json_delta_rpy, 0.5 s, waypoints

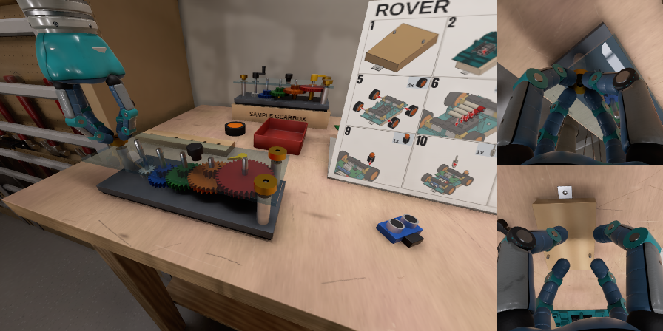R 405 -562 140, 0 0 -100, 62 78 0, 37, tips 0 -25 123, 26 0 123, 0 25 123, -25 0 123. L 300 344 88, 1 0 -100, 97 23 1, 13, tips 0 12 121, 14 0 121, 0 -14 122, -15 0 121. Base. Head 26 33. Camera 157 39 197, 75 37 -55, 44 -90 0

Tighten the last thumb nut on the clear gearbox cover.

{"right": {"position": {"x": 0.3, "y": 0.2, "z": -0.1}, "grip": 0.29, "thumb": {"thumb_x": 0.0, "thumb_y": 0.2, "thumb_z": -0.4}, "index": {"index_x": 0.4, "index_y": 0.0, "index_z": -0.3}, "middle": {"middle_x": 0.0, "middle_y": 0.4, "middle_z": -0.5}, "ring": {"ring_x": 0.0, "ring_y": 0.0, "ring_z": -0.4}}, "left": {"position": {"x": -0.6, "y": 0.3, "z": -2.6}, "rotation": {"roll": 0.4, "pitch": 0.0, "yaw": -49.2}, "grip": 0.00, "thumb": {"thumb_x": 0.0, "thumb_y": -10.0, "thumb_z": -5.9}, "index": {"index_x": -19.5, "index_y": 0.0, "index_z": -11.5}, "middle": {"middle_x": 0.0, "middle_y": 19.5, "middle_z": -11.4}, "ring": {"ring_x": 18.5, "ring_y": 0.0, "ring_z": -10.9}}}
